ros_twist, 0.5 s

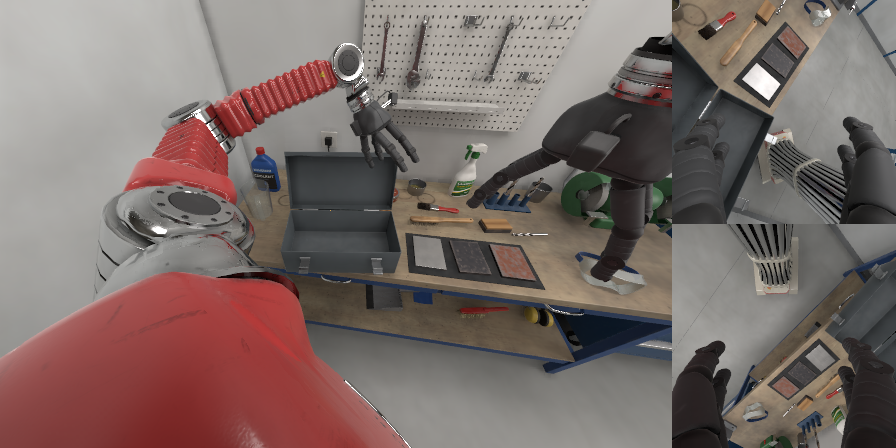R 392 78 502, 0 0 -100, 0 100 0, 126, tips 18 -74 147, 18 74 147, -18 74 147, -18 -74 147. L 487 409 411, 30 -47 -83, -20 -88 43, 126, tips 18 74 147, 18 -74 147, -18 -74 147, -18 74 147. Camera 60 66 707, 42 57 -71, 81 -59 0

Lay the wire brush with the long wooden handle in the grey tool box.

right_twist: {linear: {x: 0.000, y: 0.000, z: 0.000}, angular: {x: 0.00, y: 0.00, z: 0.00}}
right_gripper: {position: 0.126}
right_thumb: {thumb_x: 0.000, thumb_y: 0.000, thumb_z: 0.000}
right_index: {index_x: 0.000, index_y: 0.000, index_z: 0.000}
right_middle: {middle_x: 0.000, middle_y: 0.000, middle_z: 0.000}
right_ring: {ring_x: 0.000, ring_y: 0.000, ring_z: 0.000}
left_twist: {linear: {x: 0.153, y: -0.048, z: -0.006}, angular: {x: 0.12, y: -0.25, z: -0.27}}
left_gripper: {position: 0.126}
left_thumb: {thumb_x: 0.000, thumb_y: 0.000, thumb_z: 0.000}
left_index: {index_x: 0.000, index_y: 0.000, index_z: 0.000}
left_middle: {middle_x: 0.000, middle_y: 0.000, middle_z: 0.000}
left_ring: {ring_x: 0.000, ring_y: 0.000, ring_z: 0.000}
